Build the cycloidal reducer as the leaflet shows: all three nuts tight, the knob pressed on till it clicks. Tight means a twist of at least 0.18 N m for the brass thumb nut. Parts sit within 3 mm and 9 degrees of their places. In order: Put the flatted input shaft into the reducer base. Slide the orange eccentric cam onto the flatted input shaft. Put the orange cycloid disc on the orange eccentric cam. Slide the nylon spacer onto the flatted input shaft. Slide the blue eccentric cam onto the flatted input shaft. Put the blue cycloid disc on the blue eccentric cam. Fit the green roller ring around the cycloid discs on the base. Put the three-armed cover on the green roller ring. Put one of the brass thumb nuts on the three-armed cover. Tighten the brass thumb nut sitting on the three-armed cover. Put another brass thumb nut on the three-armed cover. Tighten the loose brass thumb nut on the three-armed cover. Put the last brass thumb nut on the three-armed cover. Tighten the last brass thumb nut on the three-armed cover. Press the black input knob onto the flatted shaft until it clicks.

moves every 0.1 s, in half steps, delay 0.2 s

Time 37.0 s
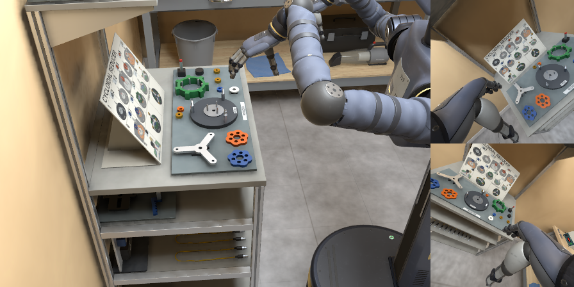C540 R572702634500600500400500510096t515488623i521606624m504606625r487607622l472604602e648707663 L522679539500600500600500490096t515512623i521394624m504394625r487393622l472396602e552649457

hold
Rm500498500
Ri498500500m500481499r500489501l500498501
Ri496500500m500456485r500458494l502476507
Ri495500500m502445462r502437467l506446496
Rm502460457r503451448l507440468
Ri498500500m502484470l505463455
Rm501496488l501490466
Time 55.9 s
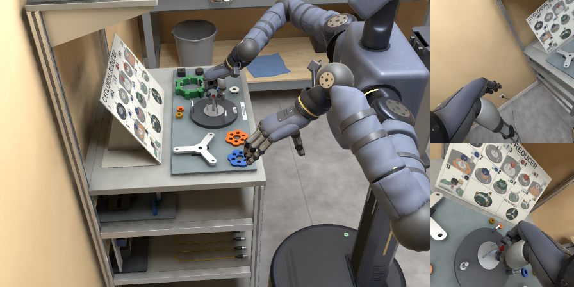C540 R491740596495600501403495523001t516535624i516557625m506545563r490543556l478542551e558689660 L528679452500600500600500503096t515512623i521394624m504394625r487393622l472396602e587670391

hold
R500506500
R500512500
R500512500
R500508500
hold
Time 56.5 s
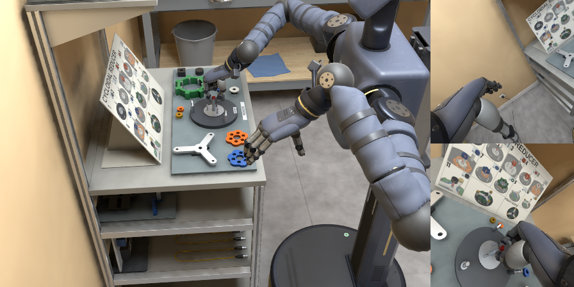C540 R491742596495600501403495523001t516535624i516557625m506545563r490543556l478542551e558690660 L528679452500600500600500503096t515512623i521394624m504394625r487393622l472396602e587670391

hold
R502500499
hold
Rt501508498i501492497
Rt500503499i500497499
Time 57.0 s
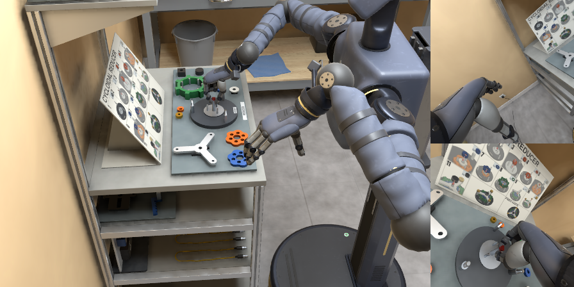C540 R491743596495600501403495523001t516535624i516557625m506545563r490543556l478542551e558690660 L528679452500600500600500503096t515512623i521394624m504394625r487393622l472396602e587670391

Rt500499500i500501500
Rt500498500i500502500
Rt500497500i500503500
Rt500496500i499504500
Ri499505500m500499505r500498504l501498502
Rm500499504r500499503l500499503
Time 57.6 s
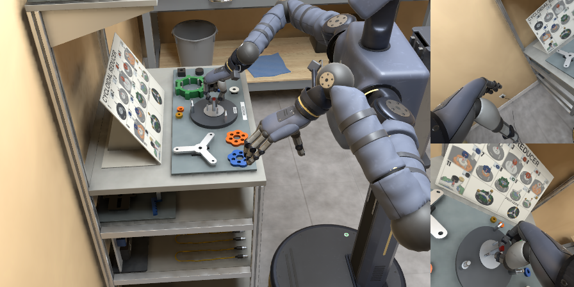C540 R491743596495600501403495523005t515532624i516560625m506545563r490543556l478542551e558690660 L528679452500600500600500503096t515512623i521394624m504394625r487393622l472396602e587670391

Rt500499500m500499507r500498506l501498505
Rl500499504
Rm500501504l500500502
Rm500500502r500500502l500500502
Rm500500502r500500502
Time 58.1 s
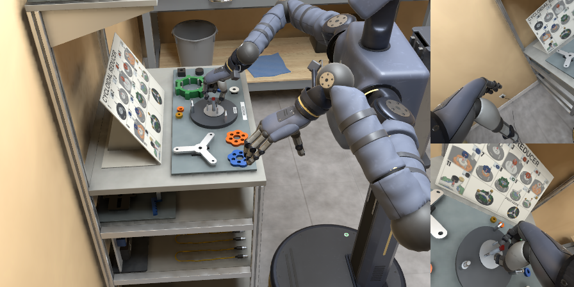C540 R491743596495600501403495523010t515529624i515565626m507544571r490540562l478540556e558690660 L528679452500600500600500503096t515512623i521394624m504394625r487393622l472396602e587670391

Rm500500502r500500502l500500502
Rm500500502r500500502
R500498500r500500502
R500490500499498498500m500500501l501499501
R500480500499498496500
R498470501500500496500
R498466501500500494500
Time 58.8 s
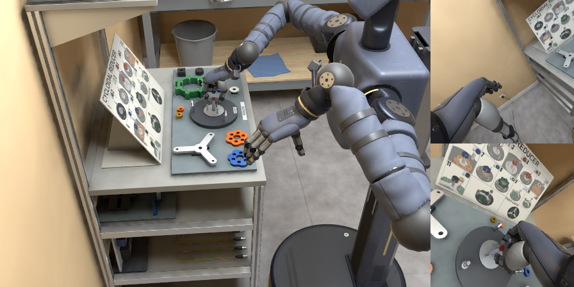C540 R491741596496600500403496522010t515529624i515565626m507544574r490540566l479539559e558689660 L528679452500600500600500503096t515512623i521394624m504394625r487393622l472396602e587670391

R498472501
R500482500499500496500
R500492500
hold
hold
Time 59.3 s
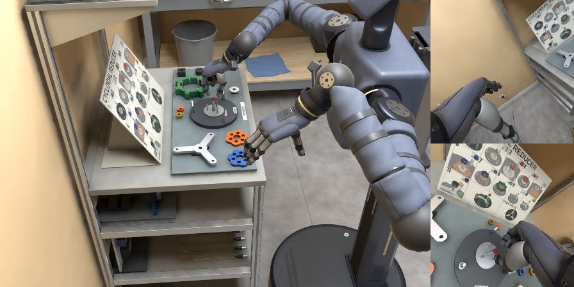C540 R491735596500600500403500523010t515529624i515565626m507544574r490540566l479539559e557687660 L528679452500600500600500503096t515512623i521394624m504394625r487393622l472396602e587670391

hold
Rt500498500i500502500m499500501
Rt500490502i500512502m499501510
Rt500476502i501525502m498514535
Rt500466500i504532500m498536547
Rt500469497i506526497m499557537
Ri507516496m502548515
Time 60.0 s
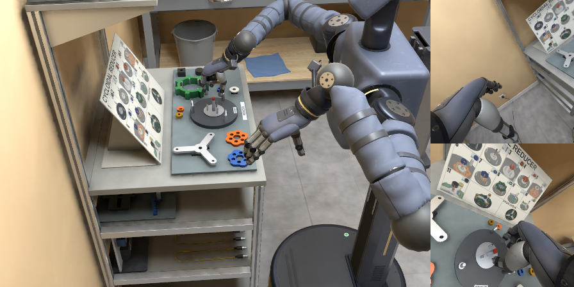C540 R491735596500600500403500523039t515513627i516584628m505549600r490540566l479539559e557687660 L528679452500600500600500503096t515512623i521394624m504394625r487393622l472396602e587670391

Ri505507498m502528502
hold
hold
R490490502500502500500t500508501i500487501m500491499
R474482506500506500500t500512501i500484501m500488499
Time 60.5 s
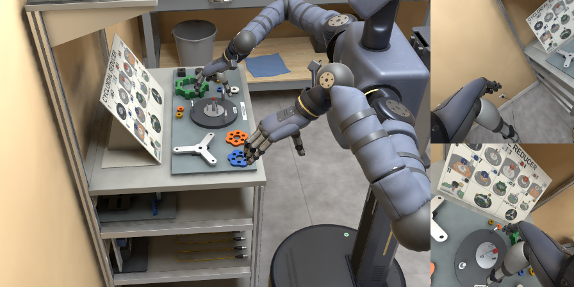C540 R491735596500600500403500523096t515488623i524606624m506606626r490540566l479539559e557687660 L528679452500600500600500503096t515512623i521394624m504394625r487393622l472396602e587670391

R447486512500512500500t500515501i500487501m500489500
R423496517500516500500t500513500i500488500m500487500
R405500521502520499500t500513500i500488500m500488500e451504472
R401504521502520499500t500513500i500490500m500488500
R411526519501518502500t500512500i500488500m500488500
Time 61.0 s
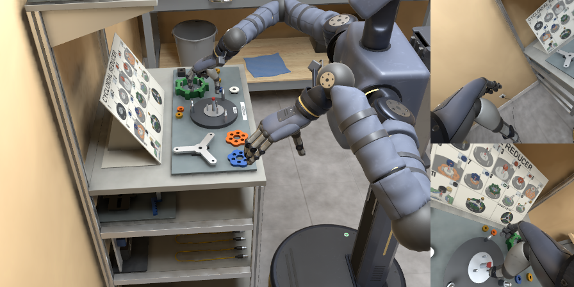C540 R475732599501600500406501534062t515508624i524583626m506586625r490540566l479539559e549688655 L528679452500600500600500503096t515512623i521394624m504394625r487393622l472396602e587670391

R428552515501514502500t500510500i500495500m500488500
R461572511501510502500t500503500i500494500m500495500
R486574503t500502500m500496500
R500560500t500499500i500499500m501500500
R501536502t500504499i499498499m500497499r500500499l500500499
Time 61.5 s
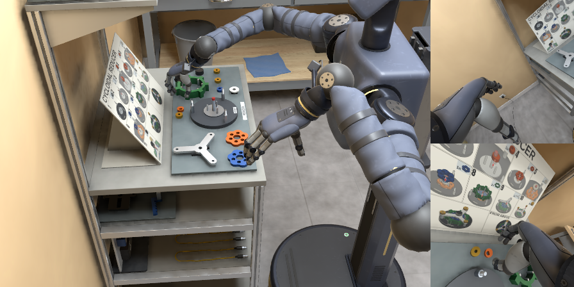C540 R460744603501600500410501544038t515520624i524572626m506573625r490540566l479539559e541694649 L528679452500600500600500503096t515512623i521394624m504394625r487393622l472396602e587670391

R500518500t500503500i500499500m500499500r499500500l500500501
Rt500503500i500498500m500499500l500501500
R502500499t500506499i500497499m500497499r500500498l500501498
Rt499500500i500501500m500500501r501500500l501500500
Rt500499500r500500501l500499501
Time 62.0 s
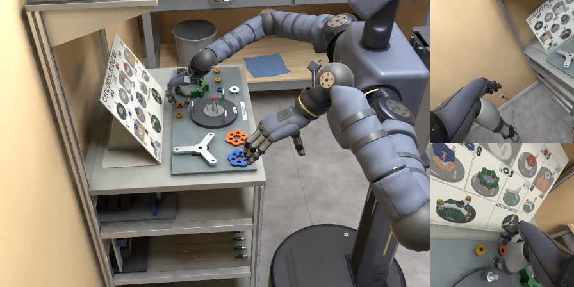C540 R460751603500600500410500544032t515523624i524570625m506571625r490540566l479539559e541696648 L528679452500600500600500503096t515512623i521394624m504394625r487393622l472396602e587670391

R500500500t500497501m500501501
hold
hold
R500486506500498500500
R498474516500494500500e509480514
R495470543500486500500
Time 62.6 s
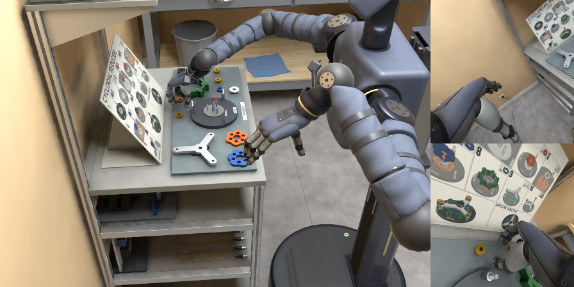C540 R460750603500600500410500544033t515523625i524571625m506571626r490540566l478539560e541696649 L528679452500600500600500503096t515512623i521394624m504394625r487393622l472396602e587670391

R493478565500480500500
R492498569500478500500
R493518554500482500500
R496528529500490500500
R499526509
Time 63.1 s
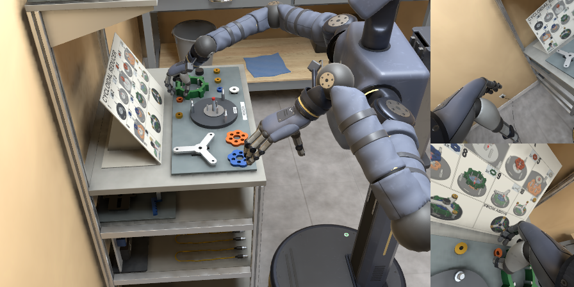C540 R459746616500600500405500530033t515523625i524571625m506571626r490540566l478539560e549691655 L528679452500600500600500503096t515512623i521394624m504394625r487393622l472396602e587670391

R500514500
hold
hold
hold
hold
hold
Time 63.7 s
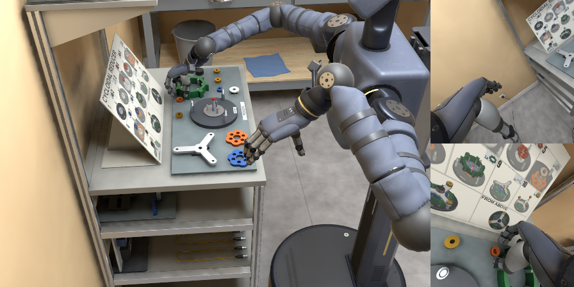C540 R458750618500600500404500527033t515523625i524571625m506571626r490540566l478539560e550692655 L528679452500600500600500503096t515512623i521394624m504394625r487393622l472396602e587670391

hold
R500508500500494500500
R500516500500490500500
R500520500
R500520500
R499516498
R500510500
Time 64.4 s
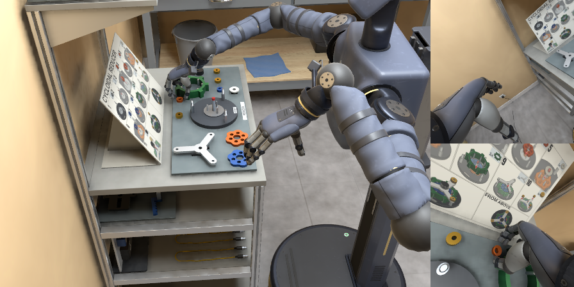C540 R458754618500600500403500523033t515523625i524571625m506571626r490540566l478539560e550693655 L528679452500600500600500503096t515512623i521394624m504394625r487393622l472396602e587670391

hold
hold
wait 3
Rt500506500i500495500m500494500
hold
Rt500506500i500495500m500494500
